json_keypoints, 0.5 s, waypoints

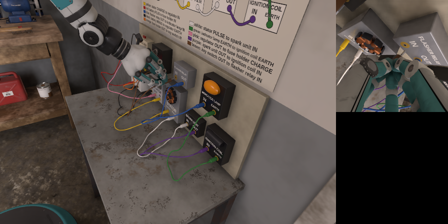R 665 -254 222, 66 -40 -63, -44 -89 11, 4, tips 0 -9 148, 8 -1 148, 3 8 150, -8 10 147, -11 -5 146. Base. Camera 216 -711 553, 59 55 -59, 71 -70 5
{"arm": {"points": [586.0, -205.5, 298.6, 670.4, -243.1, 221.1, 659.9, -264.6, 223.8], "thumb": [0.0, -8.7, 147.5], "index": [7.8, -1.2, 147.7], "middle": [2.9, 8.1, 150.2], "ring": [-7.9, 10.2, 146.8], "little": [-10.7, -4.7, 146.3]}, "base": [0.0, 0.0, 0.000]}

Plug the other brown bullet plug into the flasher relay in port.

{"arm": {"points": [591.9, -202.8, 298.7, 675.4, -242.2, 221.4, 666.7, -260.1, 223.7], "thumb": [0.0, 1.8, 141.5], "index": [-7.3, 2.1, 138.1], "middle": [-6.5, -8.2, 139.7], "ring": [0.5, -0.9, 139.2], "little": [1.0, 0.8, 138.8]}, "base": [-0.1, 0.0, 0.000]}
